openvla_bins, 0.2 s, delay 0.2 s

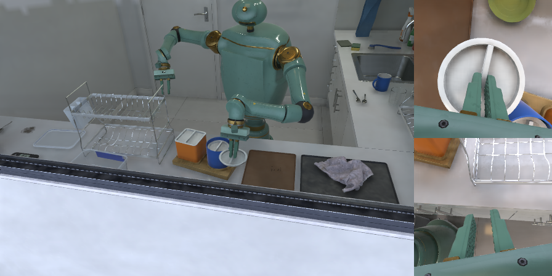R -228 -255 1749, 7 100 -1, -100 7 3, 22. L 110 70 1321, -6 96 28, -93 -15 34, 7. Base. Camera 994, -7 -82 -57

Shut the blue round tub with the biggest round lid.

128 128 128 128 128 128 50 114 111 153 127 133 132 0 128 128 128
